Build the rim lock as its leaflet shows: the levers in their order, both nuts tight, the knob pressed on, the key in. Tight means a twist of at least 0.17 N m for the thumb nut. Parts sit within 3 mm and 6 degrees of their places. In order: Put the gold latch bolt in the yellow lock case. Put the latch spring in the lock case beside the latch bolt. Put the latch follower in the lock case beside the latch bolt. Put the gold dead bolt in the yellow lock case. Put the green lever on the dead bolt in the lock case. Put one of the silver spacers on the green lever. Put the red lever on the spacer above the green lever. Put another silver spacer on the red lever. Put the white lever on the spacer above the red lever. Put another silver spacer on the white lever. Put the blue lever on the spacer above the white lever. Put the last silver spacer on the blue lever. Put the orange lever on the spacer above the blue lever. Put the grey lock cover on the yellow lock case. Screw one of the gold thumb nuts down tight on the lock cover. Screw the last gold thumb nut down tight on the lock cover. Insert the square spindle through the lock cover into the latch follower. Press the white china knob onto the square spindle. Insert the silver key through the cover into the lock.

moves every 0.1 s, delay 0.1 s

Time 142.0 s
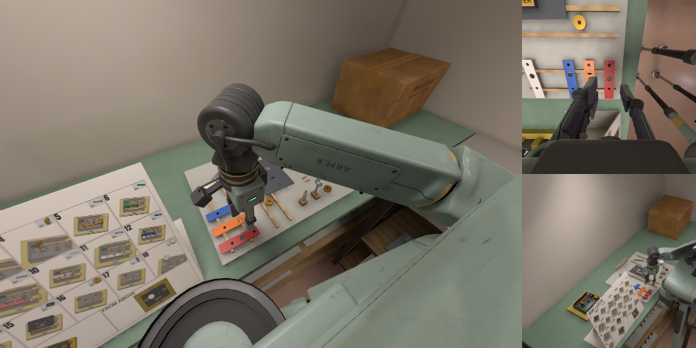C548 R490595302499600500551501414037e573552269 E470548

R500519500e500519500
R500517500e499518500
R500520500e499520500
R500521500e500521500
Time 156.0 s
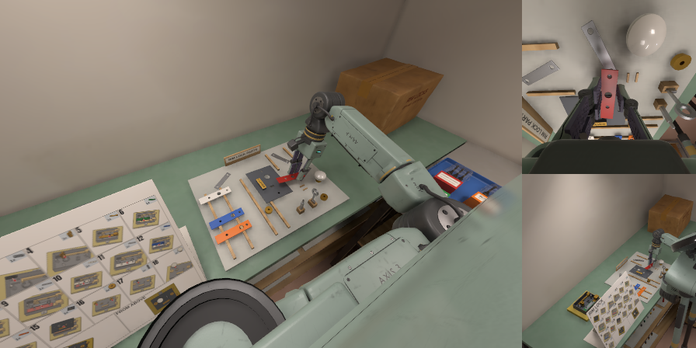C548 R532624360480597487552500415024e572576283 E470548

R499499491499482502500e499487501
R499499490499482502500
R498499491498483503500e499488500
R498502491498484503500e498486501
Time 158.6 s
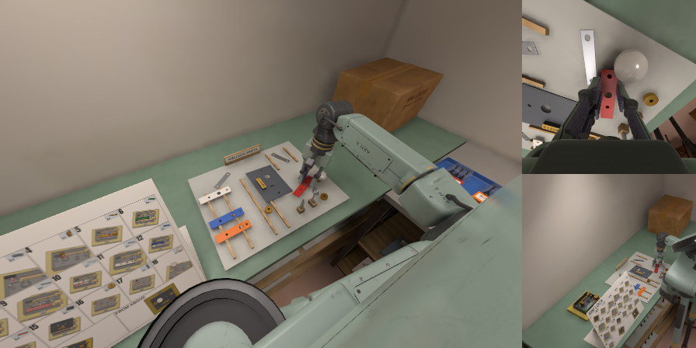C548 R541627356491599496581505441024e576570273 E470548

hold
hold
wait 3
R500500500500500500515
R500500500500500500508
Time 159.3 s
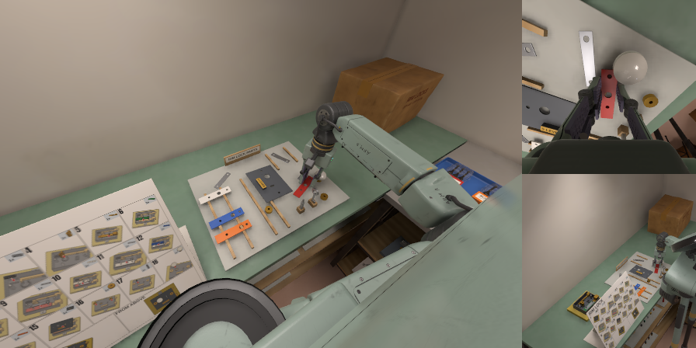C548 R542628356491600496581505441024e576570273 E470548

hold
hold
hold
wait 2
R499501500500501499500
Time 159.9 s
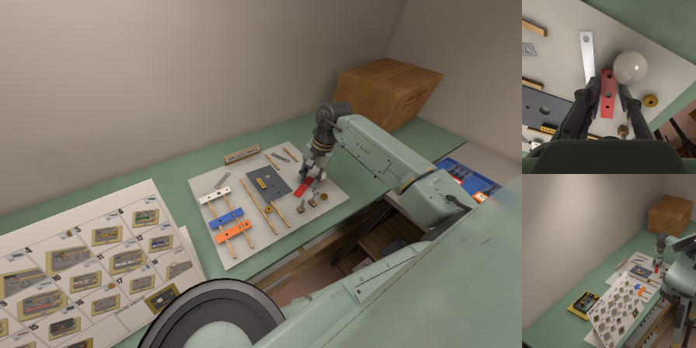C548 R542628356491600496581505441033e576570273 E470548

R499501500501502497500
R499502499502503496500
R499502499502503495500
R499502499502503495500
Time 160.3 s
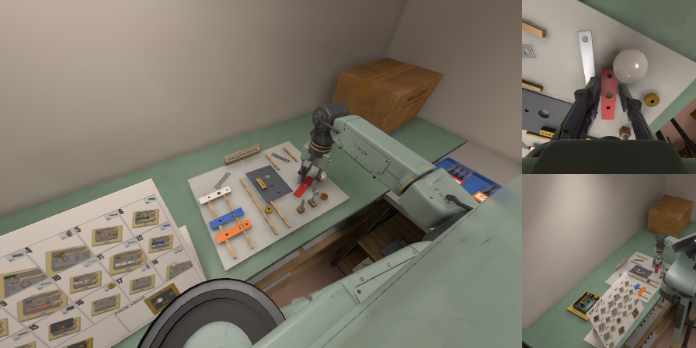C548 R541628356496600498579502438033e576568273 E470548

hold
R500501500501501498500
R500500500
hold
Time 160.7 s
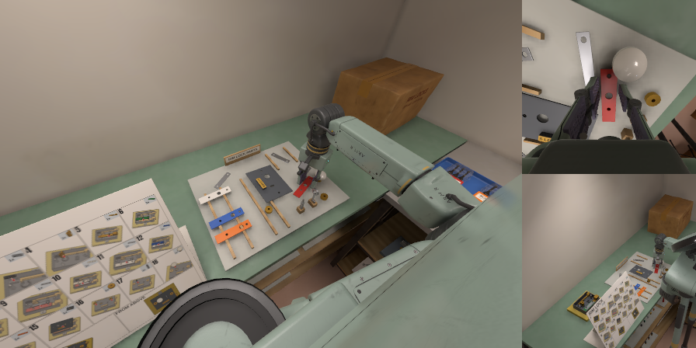C548 R541629356500600500578500437033e576567273 E470548

hold
R500500500500500500488
hold
hold
hold
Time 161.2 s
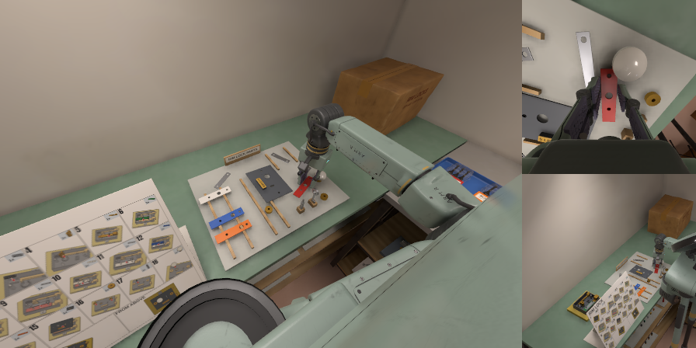C548 R541629356500600500578500437026e576567273 E470548

hold
R500500500500500500494
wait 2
R499499500
R498498499
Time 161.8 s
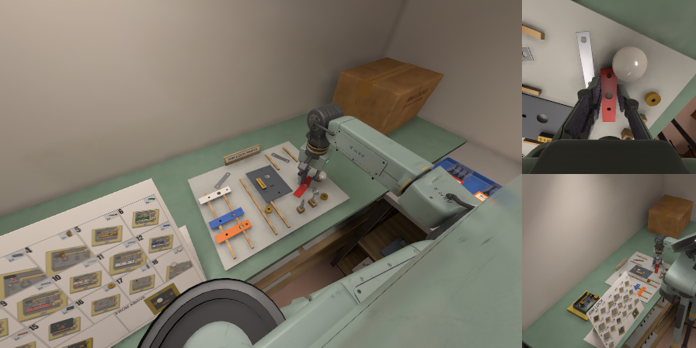C548 R541629356500600500578500437026e576567273 E470548

R495496499499500501500
R492495499497499502500
R487495501495498503500
R483496501493498505500
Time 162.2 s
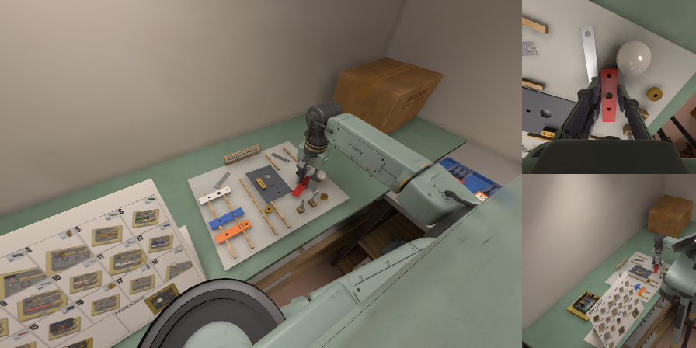C548 R537627356498600496579500438026e575567275 E470548

R481496500491498507500
R482497498489498509500
R488499496489498508500
R492500494490499507500
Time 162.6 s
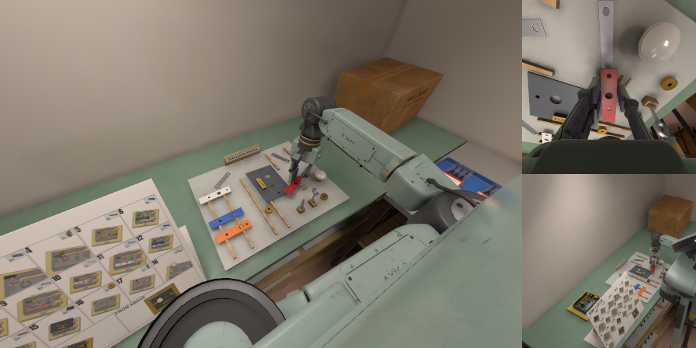C548 R531626355487597482580500440026e572569282 E470548

R496501495494500504500
R499502498497500502500
R500501499499500501500
hold
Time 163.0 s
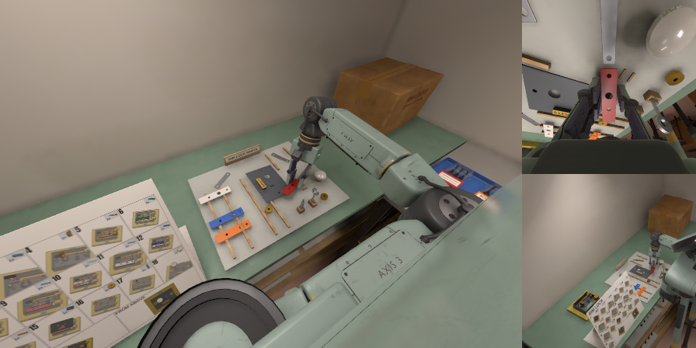C548 R530626354483596476580499441026e571570284 E470548

R500500500
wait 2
R500500501
hold
R501501502
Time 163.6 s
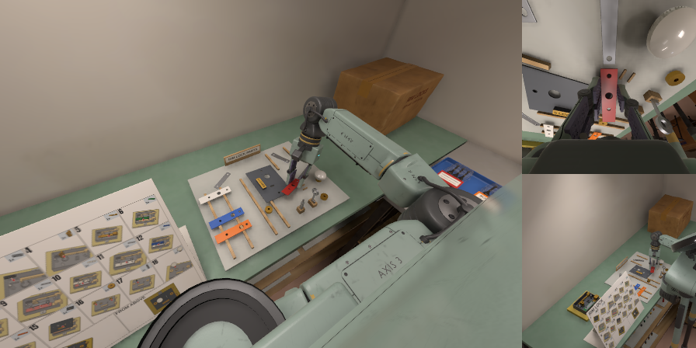C548 R530626354483596476580500441026e571570284 E470548

R502502502
R503502504
R504501506
R505501507
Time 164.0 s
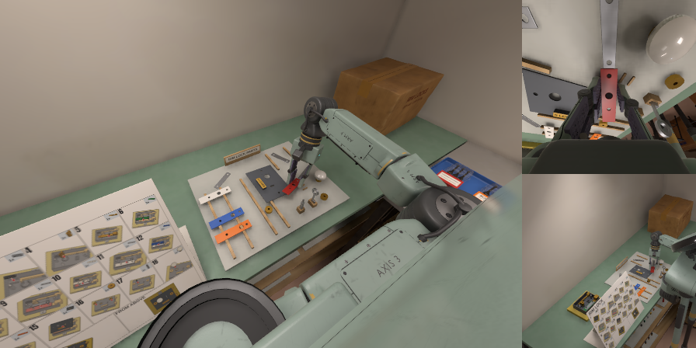C548 R531627356483596476580500441026e571570285 E470548

R505500507
R506500507
R506500508
R506500509
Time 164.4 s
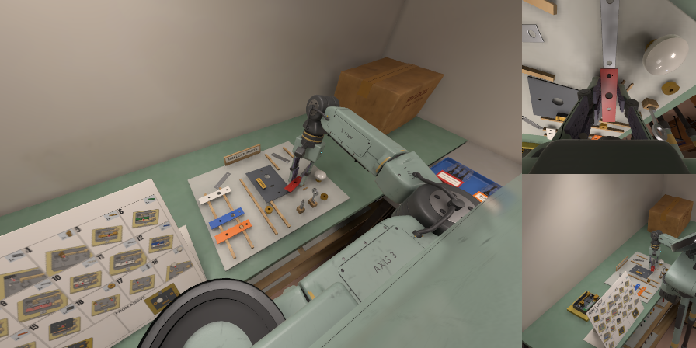C548 R533627359483596476580500441026e570571287 E470548

R505500509
R506500508
R507500508
R506500508
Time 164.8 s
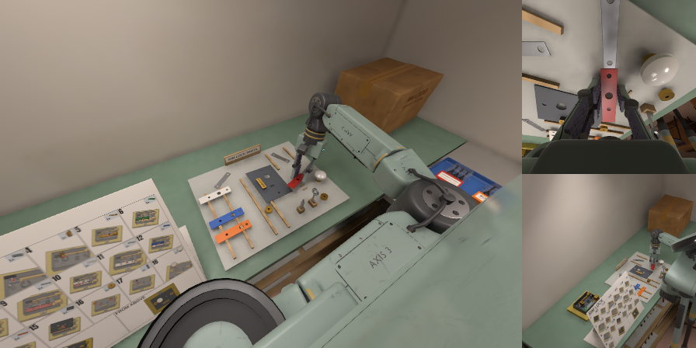C548 R536627362483596476580500440026e569571289 E470548

R506500508
R506500508
R506500508
R505500508
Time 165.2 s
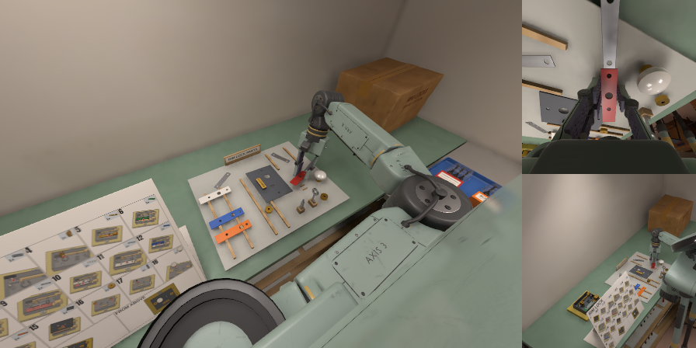C548 R538627365483596476580500441026e567571292 E470548

R505500508
R504500506
R503500503
hold
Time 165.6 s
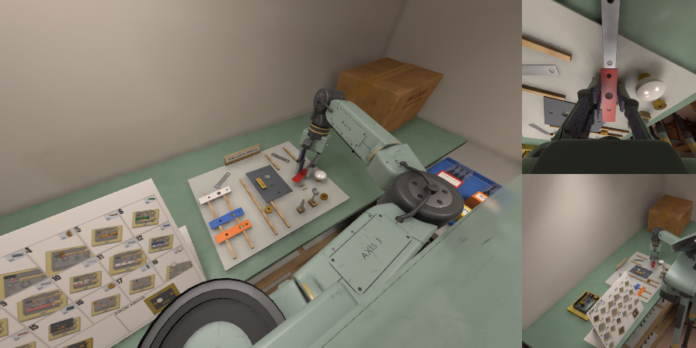C548 R540627368483596476580500441026e566571293 E470548

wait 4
R499498500
R499495501
R498492501500501499500
R498490500499503498500
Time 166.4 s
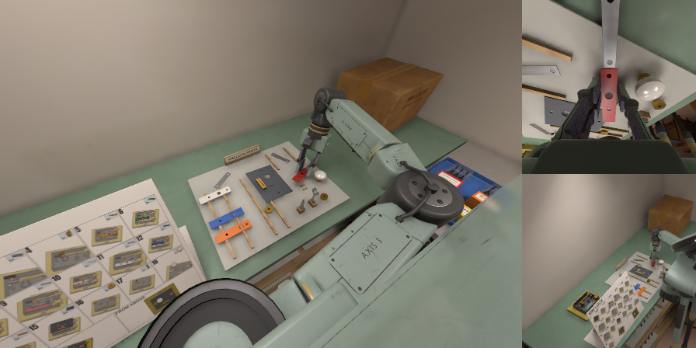C548 R540626368483596476580499440026e566570294 E470548

R498492501499507496500
R499494502499512494500
R500497502499514493500
R501499502498515492500
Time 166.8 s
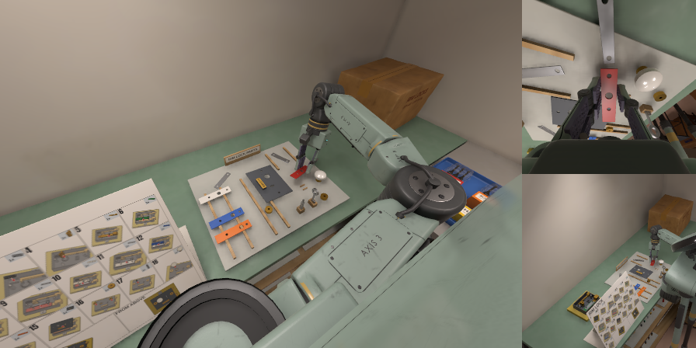C548 R539623369487596477572493431026e565567294 E470548

R502500502498516492500
R502499503499517492500
R501498502500517492500
R501498502500516491500
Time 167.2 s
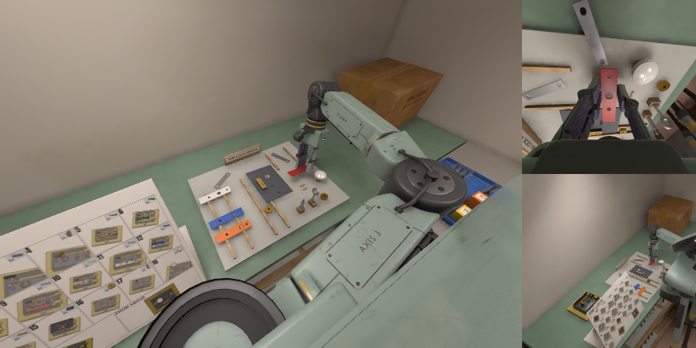C548 R540623370492597478553485416026e564564295 E470548

R501499502500516491500
R501499503500516492500
R501499503501517492500
R501499502501517492500
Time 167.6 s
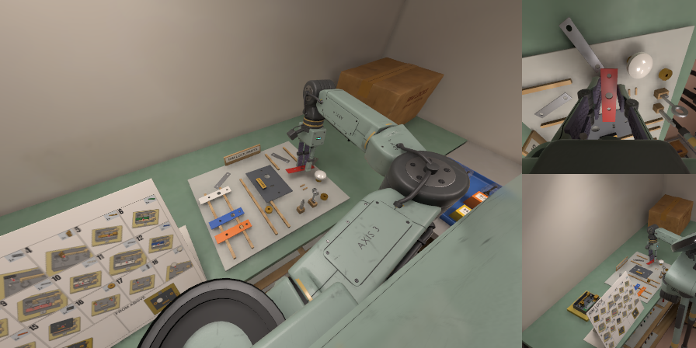C548 R540622371499598478529480407026e562561296 E470548

R501499502501517492500
R501499502501516492500
R501499502502516492500
R502499502502517492500
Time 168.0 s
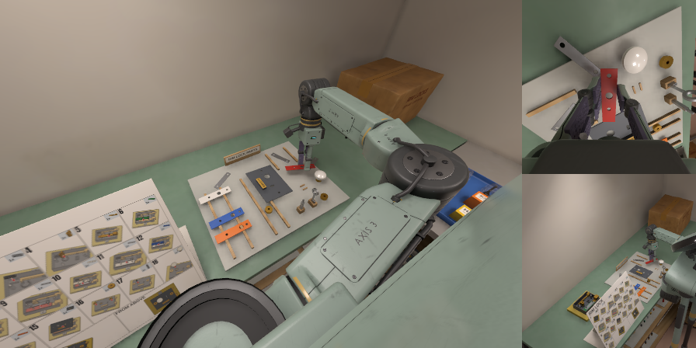C548 R540622371506598479504479402026e561558297 E470548

R501499503502517492500
R501499503503516492500
R501499502503516492500
R501498502503517492500
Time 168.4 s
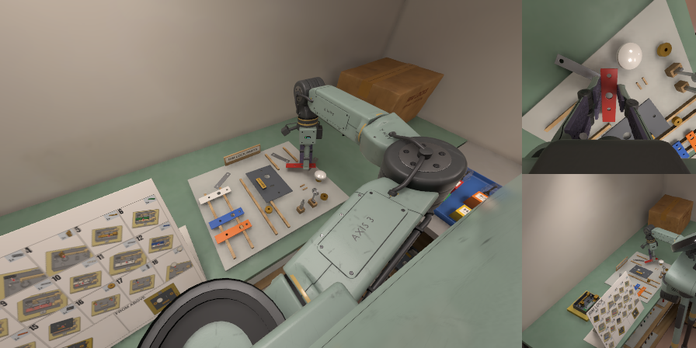C548 R541622372513597481478484404026e560555298 E470548

R501498503503517492500
R501499503504516492500
R501500502504515493500
R501499502504515493500
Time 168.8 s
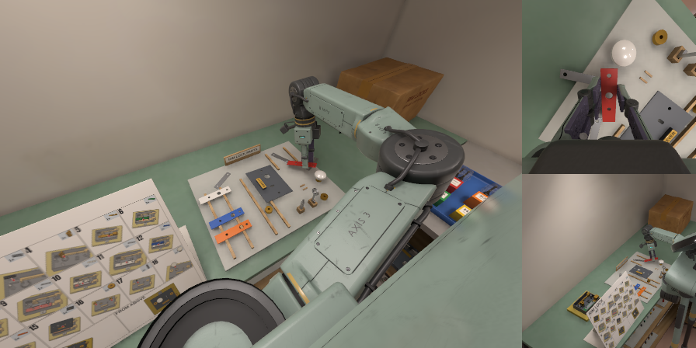C548 R541621373519596482454492411026e558553299 E470548

R501501502502512493500
R500503501501508494500
R500505501500504496500
R499503501
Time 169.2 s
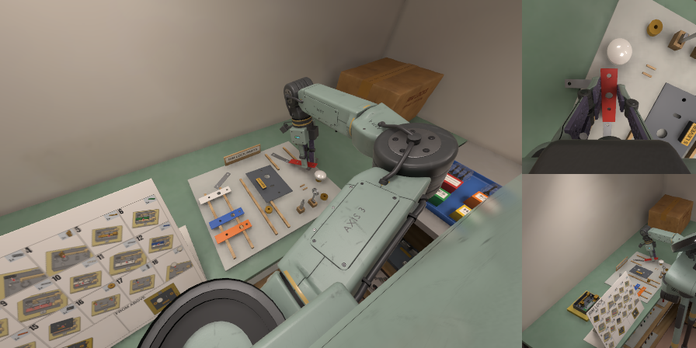C548 R542622374525595481441500419026e556552301 E470548

R499502500499500499500
hold
hold
hold
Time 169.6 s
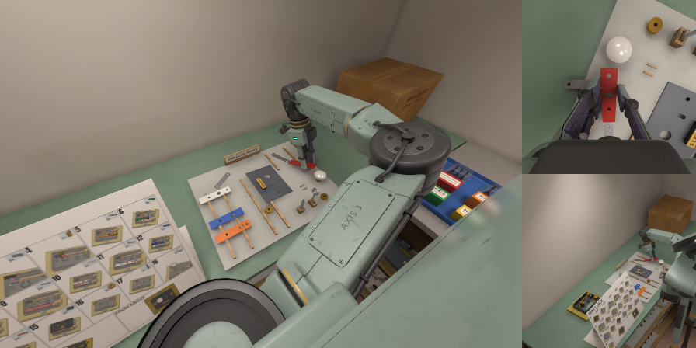C548 R541623374526594480441500419026e555552302 E470548

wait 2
R500501501
R499502501500501500500
R497502502
R495501503500502500500
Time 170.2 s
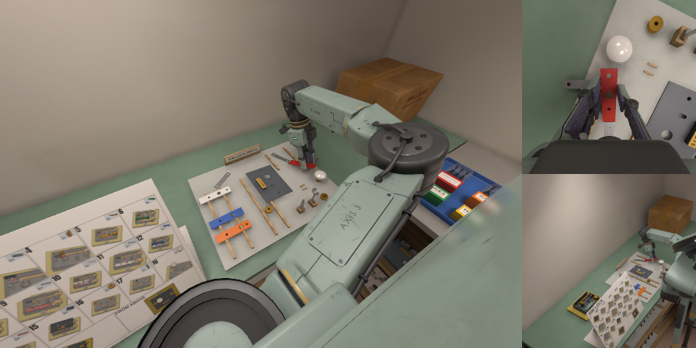C548 R541623375526594480440500420026e555553302 E470548

R493501503
R491501503500502500500
R490500504500503500500
R491500504500503500500
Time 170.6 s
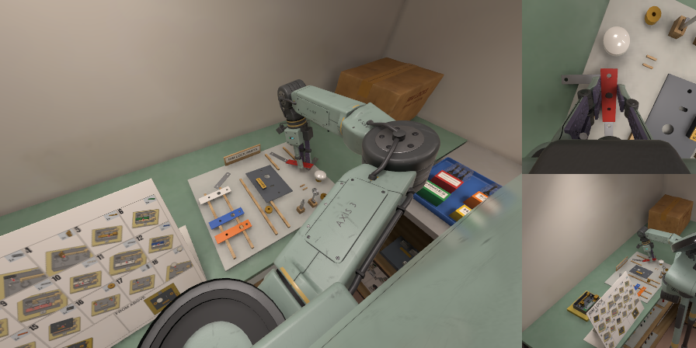C548 R538624376525594479438500422026e553554305 E470548

R491500504501503500500
R490500504501503500500
R490500504500503500500
R491500504500503500500
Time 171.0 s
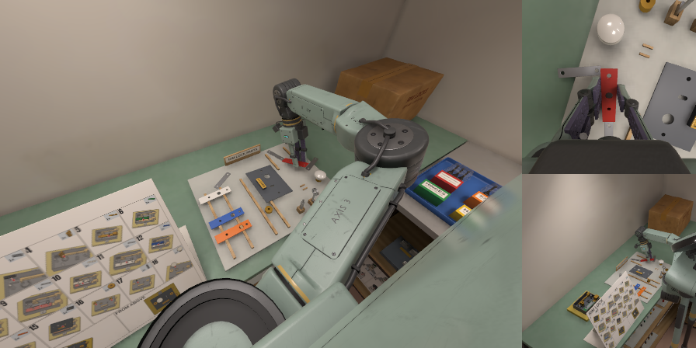C548 R534624377525595479434500425026e551554307 E470548

R491500504500504500500
R491500504500504500500
R491500505500503500500
R491500505500503500500
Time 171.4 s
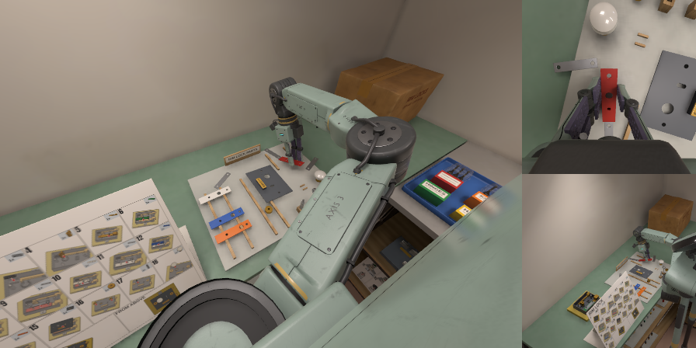C548 R530624379523595477430500428026e548555310 E470548

R491500504500503500500
R491500504500503500500
R491500505500503500500
R492500506500503500500
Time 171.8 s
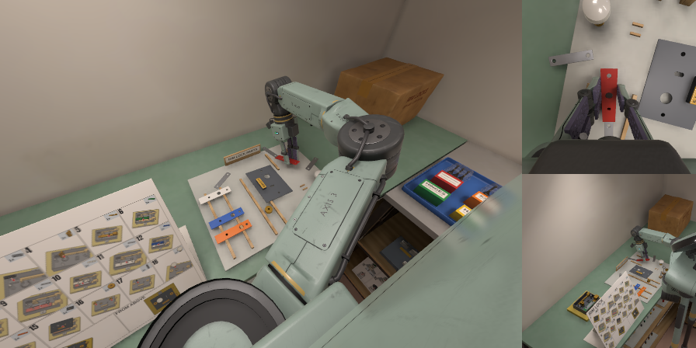C548 R526624381522595476427500431026e545555312 E470548

R492500505500503500500
R494500503500502500500
R497500502
R498500501
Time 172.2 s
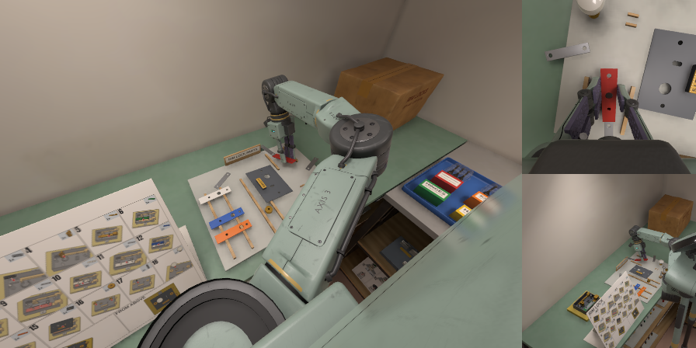C548 R524624383522595475425500434026e543556314 E470548

hold
hold
hold
R500500500500501500500
hold
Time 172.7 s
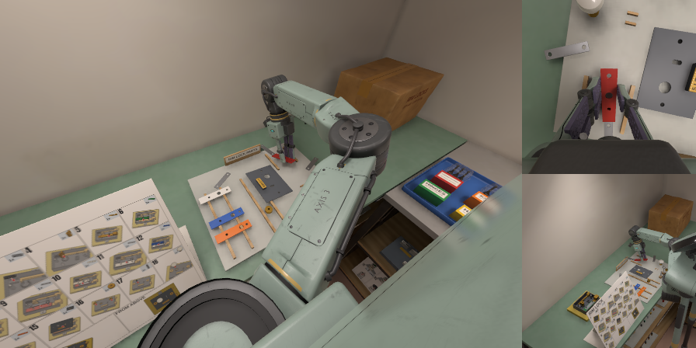C548 R524624383521595475425500434026e543556314 E470548

hold
R500497500
R500493499
R500487498
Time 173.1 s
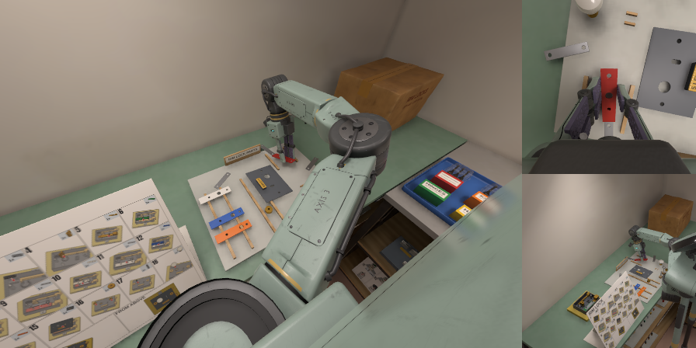C548 R524623383521595475425500434026e543555314 E470548

R498484496500499500500
R490485491500497500500
R481488485500495500500
R471492478500492501500
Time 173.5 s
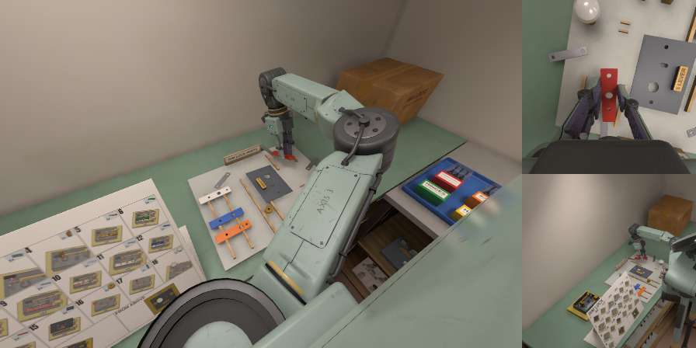C548 R520617379523595477427500431026e544551312 E470548

R464496474500491501500
R460498472500490500500e500487495
R459499471500490500500
R458499471500489501500
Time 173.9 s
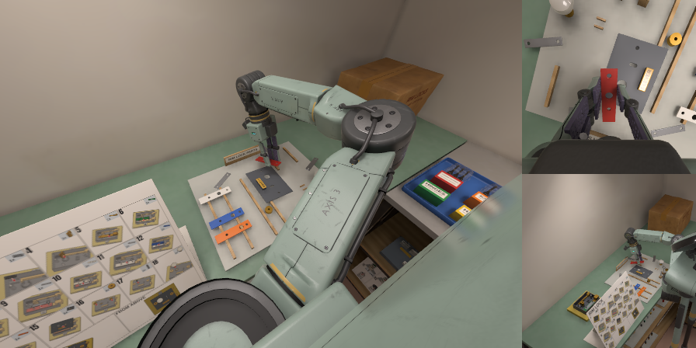C548 R504616368526595481438501421026e544547309 E470548

R459500471499489501500
R460500472499490500500
R464502474499491500500
R471505480500493500500
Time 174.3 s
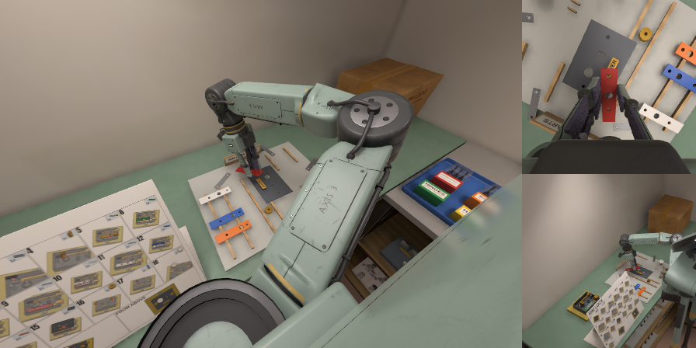C548 R488616356528595485450501413026e541544311 E470548

R481509486500496500500
R489512492
R494513496
R497510499
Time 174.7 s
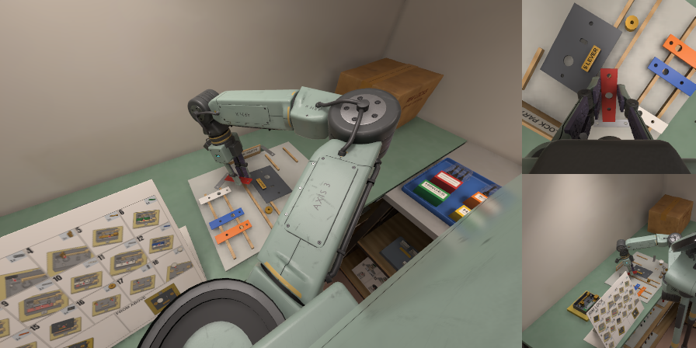C548 R482621352529595486453501411026e539546313 E470548

R498507499
R499504500
hold
R500500500
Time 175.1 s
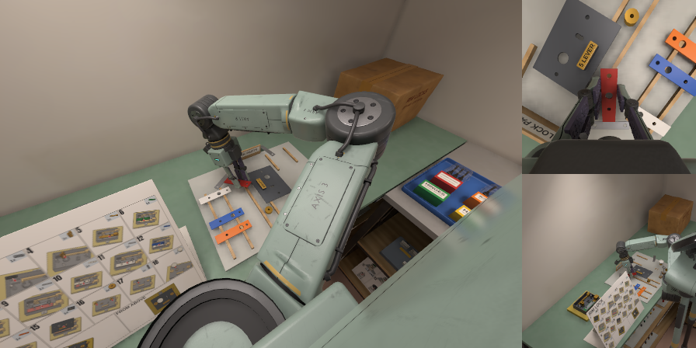C548 R481623352529595486453501411026e539547314 E470548

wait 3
R500500500
R499501500
R499502501499499500500
R498503501
R496503502
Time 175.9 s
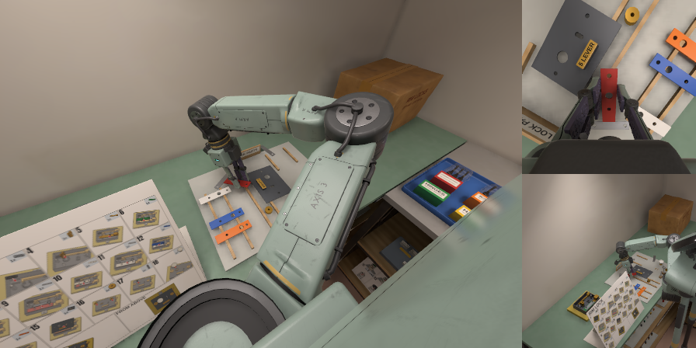C548 R481624352529595485454500411026e538547314 E470548

R494502503
R493501504
R491500505500499500500
R491500506500497500500
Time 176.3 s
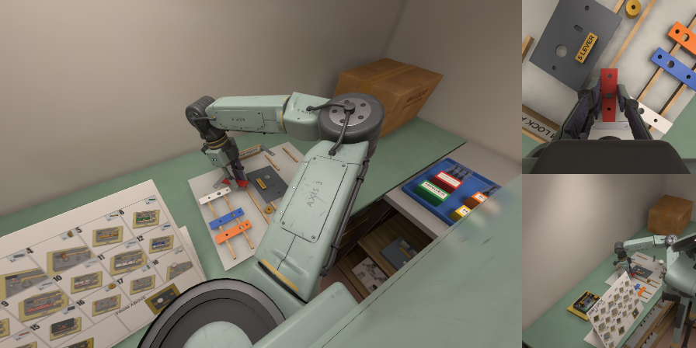C548 R478624354529594485455500411026e536548316 E470548

R492500507500494500500
R493500508500492501500
R493500509500492501500
R493500510500491500500
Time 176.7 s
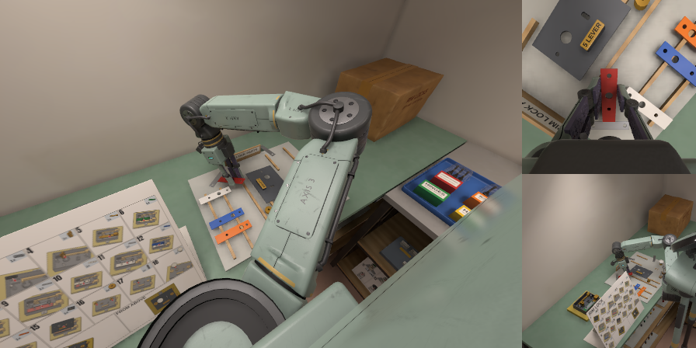C548 R475624357530595488463499407026e533549318 E470548

R493500509501491500500
R492500508501491500500
R492500508500491500500
R492500508500491500500
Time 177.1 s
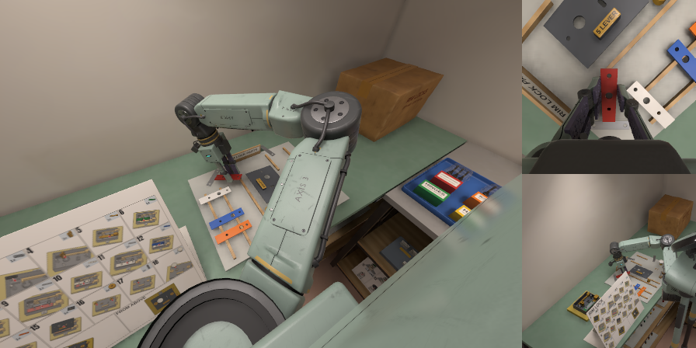C548 R472624361531595492476500403026e529550321 E470548

R492500508500490500500
R492500507500491500500
R491500507500491500500
R491500507500491500500
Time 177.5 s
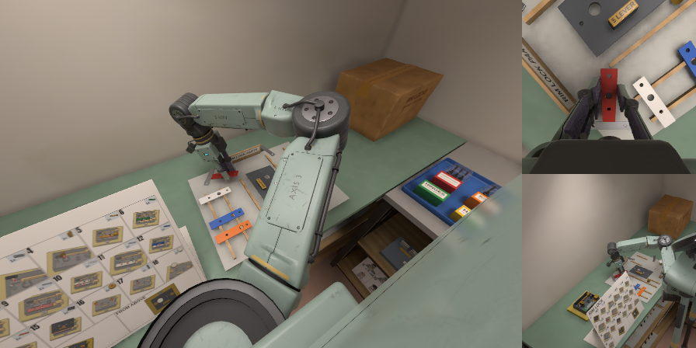C548 R468624364532595496489499401026e526550322 E470548

R491500506500491500500
R490500506501491500500
R490500506501491500500
R490500506500490500500
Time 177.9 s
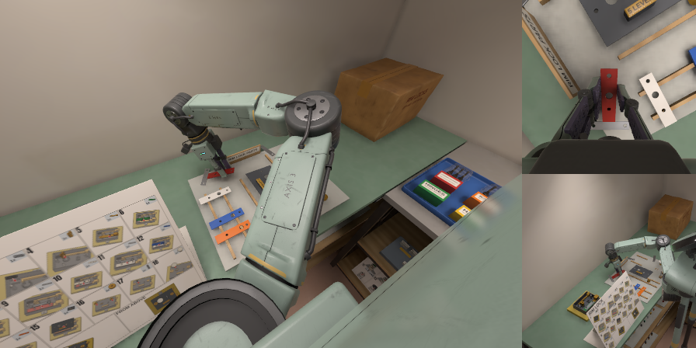C548 R464624366533594501502500400026e523551324 E470548

R490500505500491500500
R491500505500491500500
R491500504500492500500
R493500503500494500500
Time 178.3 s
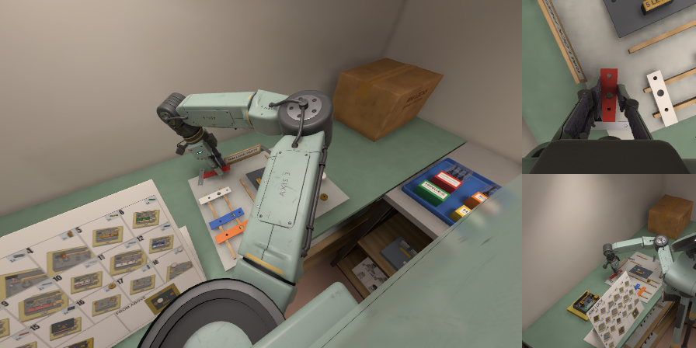C548 R461624368532594504515500401026e520551325 E470548

R495500502500496500500
hold
hold
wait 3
R501497500
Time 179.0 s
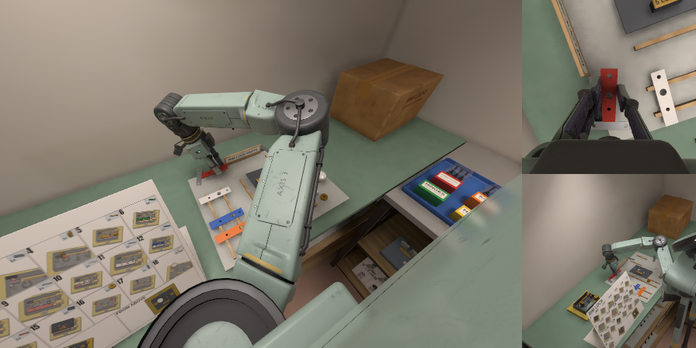C548 R459624369532595506518500402026e519551325 E470548

R501493499
R498487496499499501500
R492482492498497503500
R481479483496495505500
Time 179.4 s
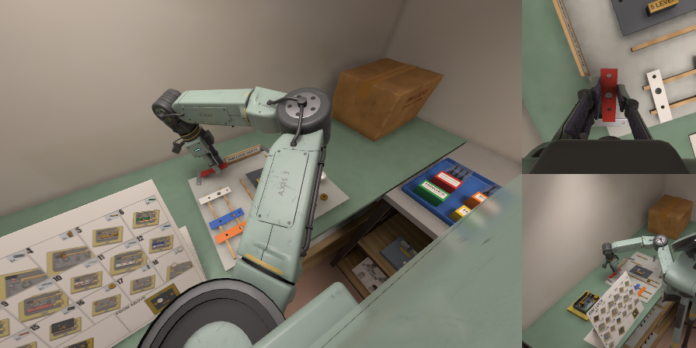C548 R458620367530595505520499402026e520549324 E470548

R471479475494493506500
R465482471493493507500
R461485469492493507500
R458490468493493506500
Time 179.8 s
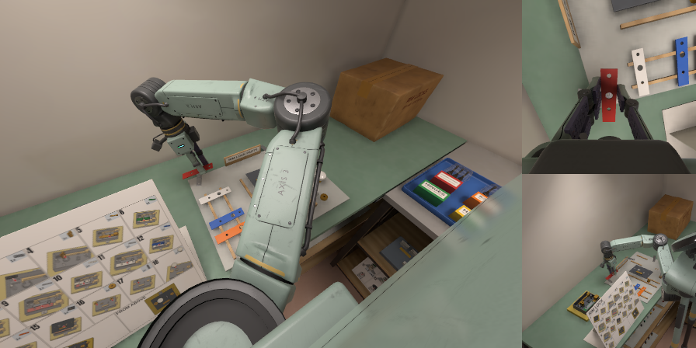C548 R445612356521598499530493405026e516548325 E470548

R456495468494494504500
R455498469495495504500
R454499469496496504500
R456500470496496503500
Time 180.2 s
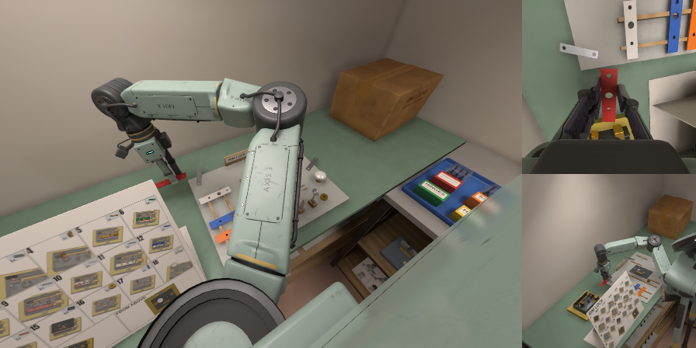C548 R426611343516598494538488408026e505549328 E470548

R456501470496495503500
R455501470496495504500
R455501470496496504500
R455501470496496504500
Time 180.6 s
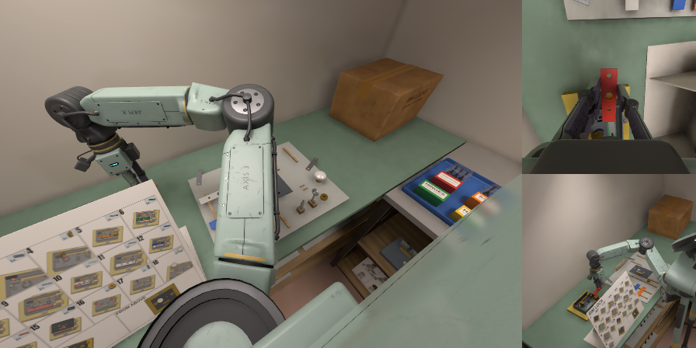C548 R408611330513599489544484412026e490551330 E470548

R456502470497496504500
R461504474497496503500
R467506480498497502500
R475510486
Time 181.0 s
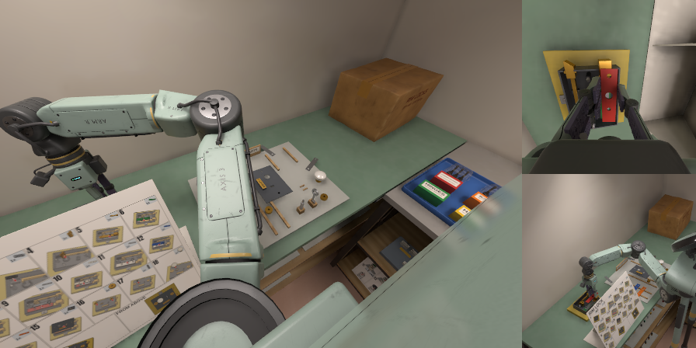C548 R391613319510598485550482415026e476554330 E470548

R482511491
R489509495500500501500
R494506497
R498503498
